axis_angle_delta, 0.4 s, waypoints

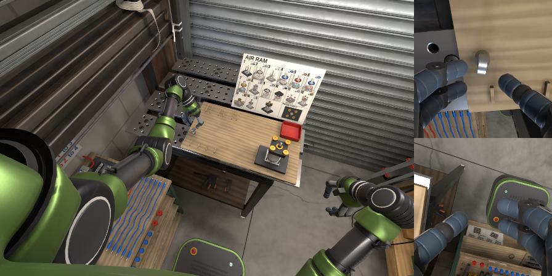R 400 -336 187, 0 0 -100, -94 -34 0, 29, tips 0 -24 145, 12 22 146, -12 22 147. L 657 264 90, 0 -1 -100, -24 -97 1, 30, tips 0 24 146, 12 -23 146, -12 -23 146. Base. Camera 102 21 859, 53 16 -83, 29 -96 0

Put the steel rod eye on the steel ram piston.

right position: 0.0 0.0 0.0; thumb: 0.0 0.0 0.0; index: 0.0 0.0 0.0; middle: 0.0 -0.1 0.0
left position: -0.1 0.0 -1.1; rotation: 0.06 -0.04 1.00 11.4; gripper: 2.9; thumb: 0.0 0.0 -0.1; index: 0.0 0.0 0.0; middle: 0.0 0.0 0.0
base: 0.0 0.0 0.0
